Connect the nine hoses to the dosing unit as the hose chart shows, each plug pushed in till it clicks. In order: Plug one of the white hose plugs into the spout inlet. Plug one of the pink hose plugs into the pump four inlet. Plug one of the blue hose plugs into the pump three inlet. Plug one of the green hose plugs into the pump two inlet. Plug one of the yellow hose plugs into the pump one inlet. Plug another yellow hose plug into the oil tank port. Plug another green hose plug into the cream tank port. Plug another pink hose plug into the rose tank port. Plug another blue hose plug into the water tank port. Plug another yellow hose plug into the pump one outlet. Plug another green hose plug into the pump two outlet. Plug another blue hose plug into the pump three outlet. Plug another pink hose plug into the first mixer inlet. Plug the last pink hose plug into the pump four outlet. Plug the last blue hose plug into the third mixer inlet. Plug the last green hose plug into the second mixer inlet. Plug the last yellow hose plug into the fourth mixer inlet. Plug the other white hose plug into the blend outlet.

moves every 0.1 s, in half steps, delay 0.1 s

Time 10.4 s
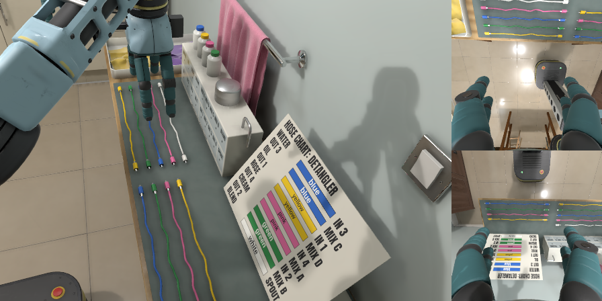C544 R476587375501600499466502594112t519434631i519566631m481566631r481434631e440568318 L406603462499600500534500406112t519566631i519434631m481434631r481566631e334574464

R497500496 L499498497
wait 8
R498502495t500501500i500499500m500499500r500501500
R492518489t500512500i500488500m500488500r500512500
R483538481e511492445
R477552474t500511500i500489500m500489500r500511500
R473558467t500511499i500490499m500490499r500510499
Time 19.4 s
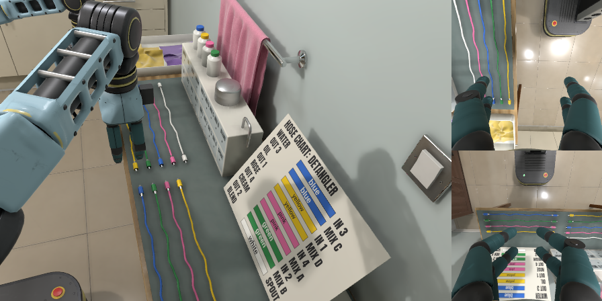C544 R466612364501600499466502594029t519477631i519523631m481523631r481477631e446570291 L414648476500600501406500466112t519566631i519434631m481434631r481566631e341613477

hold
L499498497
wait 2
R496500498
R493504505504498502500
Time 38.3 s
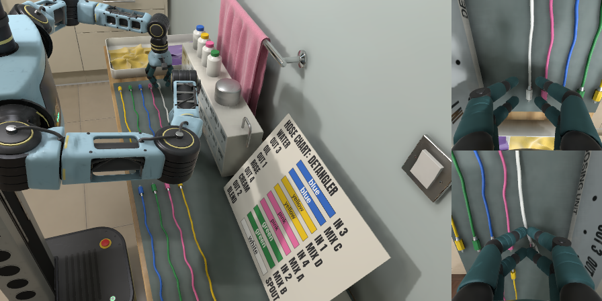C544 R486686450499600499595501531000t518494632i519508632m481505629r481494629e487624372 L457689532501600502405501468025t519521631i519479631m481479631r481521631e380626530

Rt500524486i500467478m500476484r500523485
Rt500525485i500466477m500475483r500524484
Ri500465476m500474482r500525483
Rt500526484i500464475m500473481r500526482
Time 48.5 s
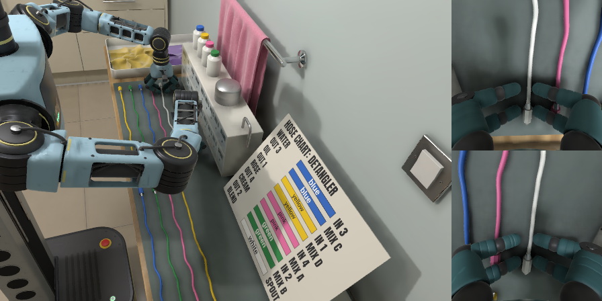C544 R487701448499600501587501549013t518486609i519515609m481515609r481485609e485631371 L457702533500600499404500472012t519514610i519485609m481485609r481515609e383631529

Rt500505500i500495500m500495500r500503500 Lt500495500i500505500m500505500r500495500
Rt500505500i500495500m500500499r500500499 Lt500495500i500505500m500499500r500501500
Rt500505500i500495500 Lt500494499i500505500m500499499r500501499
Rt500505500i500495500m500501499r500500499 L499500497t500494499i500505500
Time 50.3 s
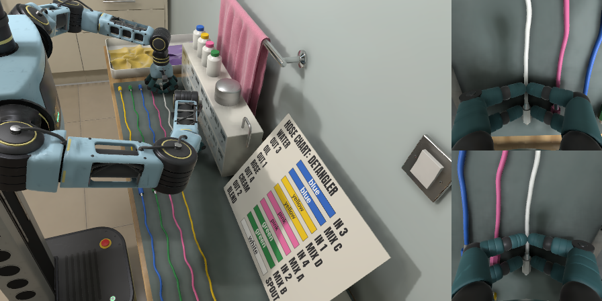C544 R487701448499600501587501549000t519493610i519509610m481512609r481487609e485632371 L457702533500600499404500472000t519506610i519491609m481487608r481513608e383631529

R499500497
hold
hold
R499502497
hold
L499500497
R499500497
hold
hold
R499502497
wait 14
R498494499 L499494497
R498486499 L499486497
R499480497 L499478497
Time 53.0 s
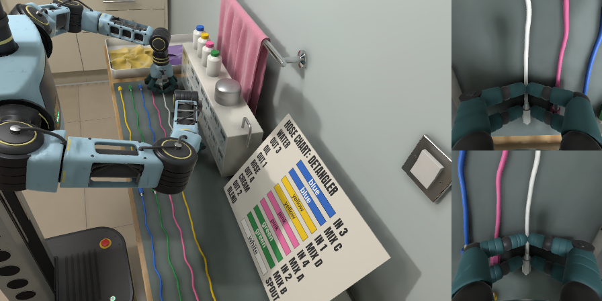C544 R487701448499600500587501549000t519493610i519509610m481512609r481487609e485632371 L457702533500600499404500472000t519507610i519491609m481487609r481513608e383631529

R499476497 L500474496
R499474497 L499474493
R499474497 L501474489
R501476498 L502474487
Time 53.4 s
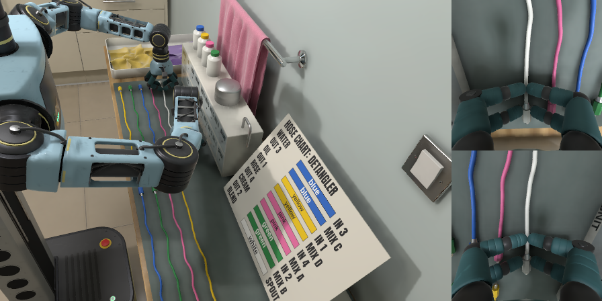C544 R487697448499600501587501549000t519493610i519509610m481512609r481487609e486630371 L457698532501600499404500472000t519507610i519491609m481487609r481513609e382630529

R499476497 L503476484
R499476497 L505476480
R499478497 L506476478
R499484497499500502500 L503482484
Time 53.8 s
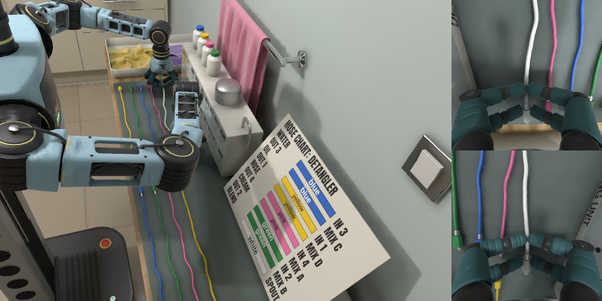C544 R487693448499600501587501549000t519493610i519509610m481512609r481487609e486629370 L458694530501600499404500472000t519507610i519491609m481487609r481513609e382629529

hold
hold
hold
hold
hold
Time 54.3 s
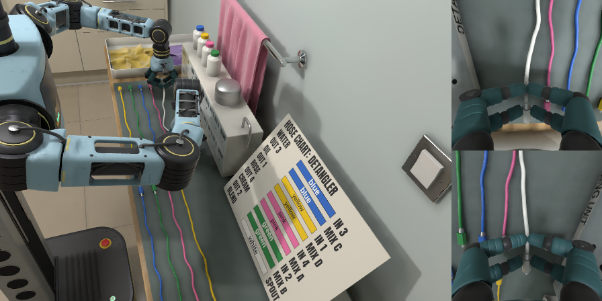C544 R487692448498600500587502549000t519493610i519509610m481512609r481487609e486628371 L459693528500600499404500472000t519507610i519491609m481487609r481513609e383629529

hold
hold
hold
hold
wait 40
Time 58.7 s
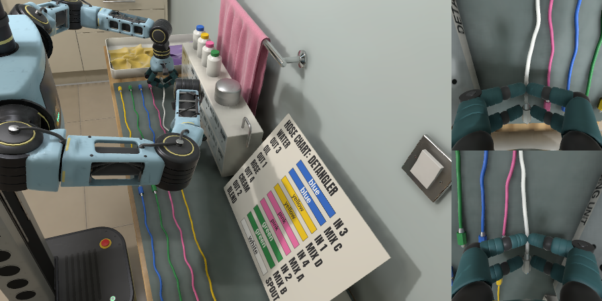C544 R487692448498600500587502549000t519493610i519509610m481512609r481487609e486628371 L459693528500600499404500472000t519507610i519491609m481487609r481513609e383629529

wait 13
R500492491i500493496m500494497r500505497 L501490489500504500500i500506496m500505497r500495497
R501484485501500498500t500505496i500492495m500493496r500506496 L502484481500506500500t500495496i500507495m500507496r500494496
R501478479 L504476473500508500500
R502474477r500507496 L503474470500508500500
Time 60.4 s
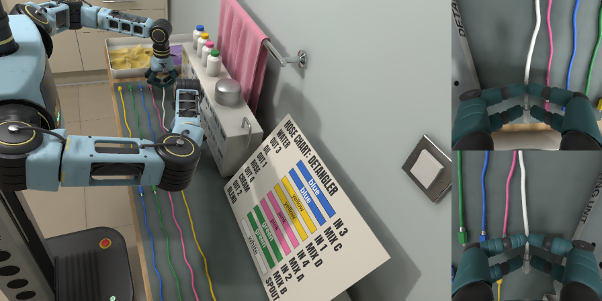C544 R487691448498600500587502549000t519493610i519509610m481512609r481487609e487627369 L459692527500600498403500474000t519506610i519492609m481488609r481512608e383629529

R503472475498500499500 L504472469500510500500
R501470474 L504470469502512501500
R501468470 L506468465502512501500
R503466466 L505464462502514501500
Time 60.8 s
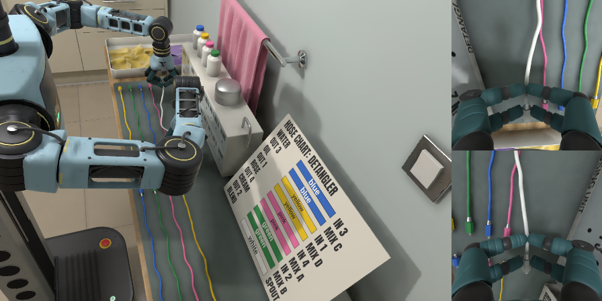C544 R488686444499600500587501549000t519493609i519509610m481512609r481488609e488625366 L460687522500600499402500480000t519506609i519492609m481488609r481512608e384628529

R505464462 L505464456500516500500
R506464461498500499500e508478469 L505466452500518500500
R507466457 L508470446500518500500
R509470453498498499500 L510474443502520501500
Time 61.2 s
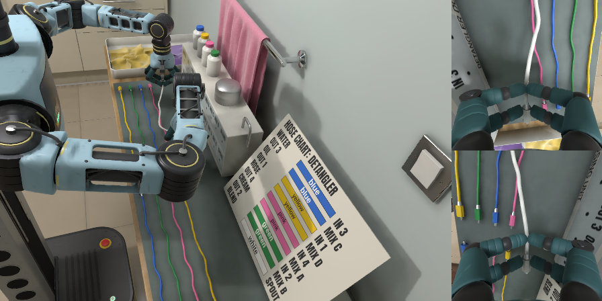C544 R488680438499600500587501549000t519493609i519509610m481512609r481488609e490623360 L461681516500600499401500489000t519506609i519492609m481488609r481512608e386628529

R509478449 L512482437502524501500
R512484443 L518488431503526499500
R514488438 L521494424501530498500
R517488433499498502500 L522498417500534500500
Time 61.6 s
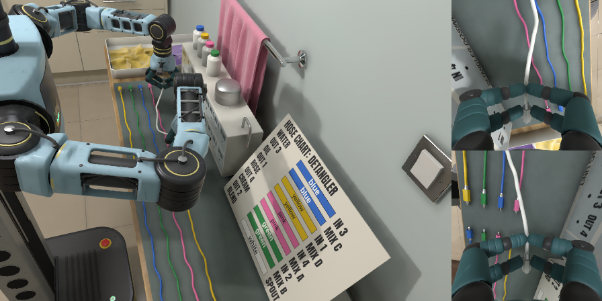C544 R490676430500600500587500550000t519493609i519509610m481512609r481488609e490620352 L463678506500600501400500502000t519506609i519492609m481488609r481512608e391630528

R518490429499496502500 L524500412500538500500
R520492425500494500500 L526498408500540500500e565516476
R521492419498494499500 L528500405501542498500
R521494415498492499500 L529500403501544498500
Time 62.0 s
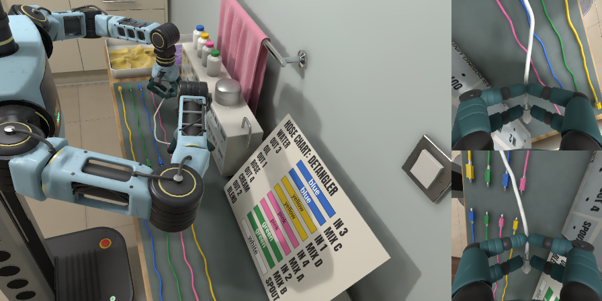C544 R493675418499600500586501552000t519493609i519509610m481512609r481488609e490620340 L467678492500600501403500523000t519506609i519492609m481488609r481512608e400634525

R522492413497492501500 L530502401501546498500
R522494413499490502500 L530502401501548498500
R523494416500490500500e472486429 L529502398501548498500
R524496418500490500500 L528502400501546498500
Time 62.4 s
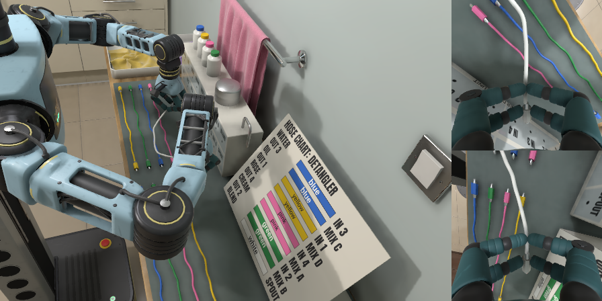C544 R497673404500600499583501556000t519493609i519509610m481512609r481488609e486618327 L473678475501600502412500548000t519506609i519492609m481488609r481512608e412637519

R523496424498490499500 L526502404501544498500
R521498428497490501500 L526504408501542498500
R519498433497488501500 L528504414499540497500
R517498437498490499500 L528506418499536497500
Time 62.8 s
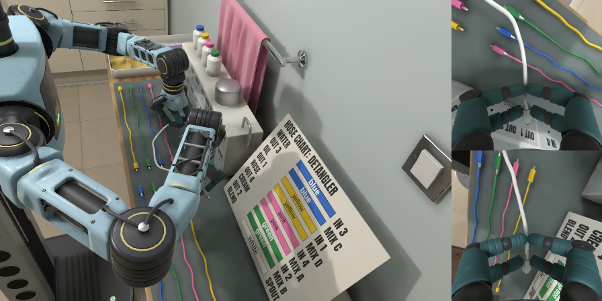C544 R502673390500600500579500561000t519493609i519509610m481512609r481488609e480617315 L478679458502600502428500570000t519506609i519492609m481488609r481512608e424639510

R513498444500490500500 L527506424499534497500
R512498452500490500500 L526506432501530498500
R512498461500490500500 L524510441501526498500
R511496468498490499500 L525514448499522497500
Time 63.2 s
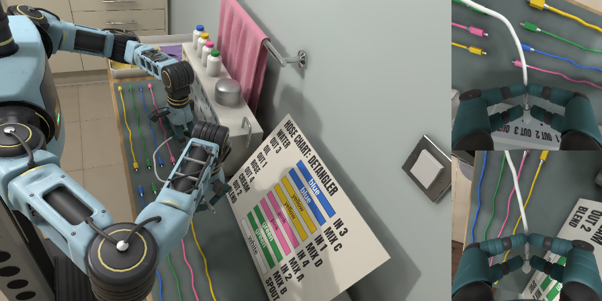C544 R504673380499600500575501566000t519493609i519509610m481512609r481488609e475616308 L483680445503600502445500583000t519506609i519492609m481488609r481512608e433639500

R508496473498492499500 L527520453499520497500
R507498477498492499500 L528524460499518497500
R508498479498492499500 L530526465499516497500
R507500481500492500500 L529526472499514497500
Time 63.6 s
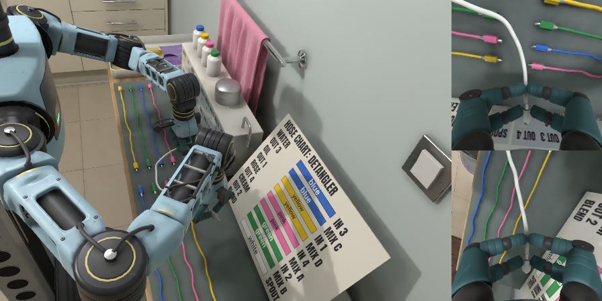C544 R506673375500600499572501570000t519493609i519509610m481512609r481488609e472616305 L488684436504600502456500590000t519506609i519492609m481488609r481512608e437639493

R505498485500492500500 L527526475499512497500
R502498486500492500500 L526526479499510497500
R501498489500492500500 L523524480501510498500
R501498489500494500500 L521522484501508498500
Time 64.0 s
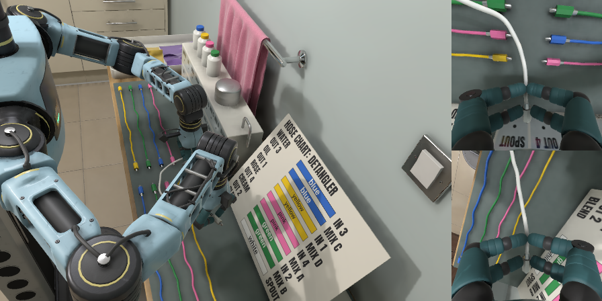C544 R508673371500600499568501573000t519493609i519509610m481512609r481488609e471615303 L494688431504600501463500593000t519506609i519492609m481488609r481512608e440639487

R502498492500494500500 L519520484501508498500
R501498494 L516518485499508497500
R499498497498496499500 L509512491
R498498499
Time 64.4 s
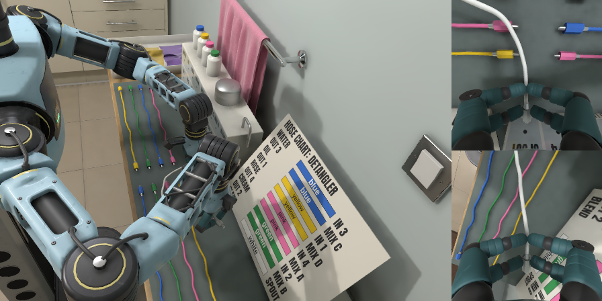C544 R508673370500600499565501576000t519493609i519509610m481512609r481488609e470615303 L497692428505600502467500595000t519506609i519492609m481488609r481512608e442639482

hold
hold
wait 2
R496498503 L498498504
R496498505 L497500505
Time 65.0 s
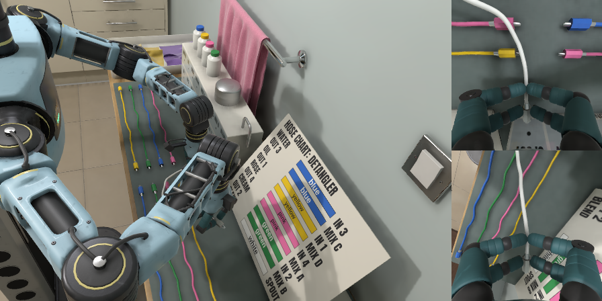C544 R508673369500600498565501576000t519493609i519509610m481512609r481488609e470615303 L498693428505600501468501595000t519506609i519492609m481488609r481512608e442640481

hold
hold
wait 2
L499498502
L505498504
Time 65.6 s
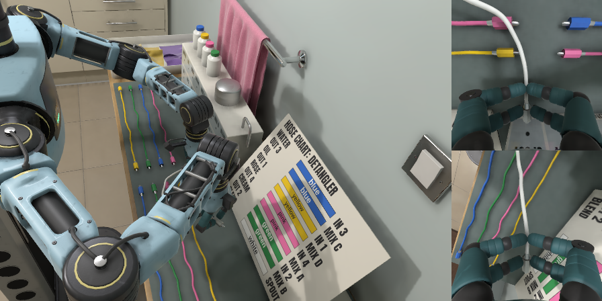C544 R508673370500600498565501576000t519493609i519509610m481512609r481488609e470615303 L498693428505600501468501595000t519506609i519492609m481488609r481512608e442640482

L508498506
L510498507
L509498509
L509498509
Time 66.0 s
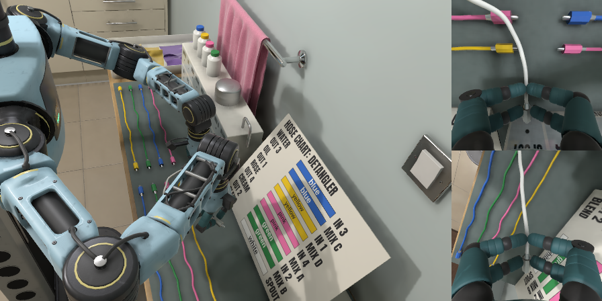C544 R508673370500600498565501576000t519493609i519509610m481512609r481488609e470615303 L500693429505600501469501595000t519506609i519492609m481488609r481512608e442639481

L510498507
L511498505
L511498505
L509498504501500498500
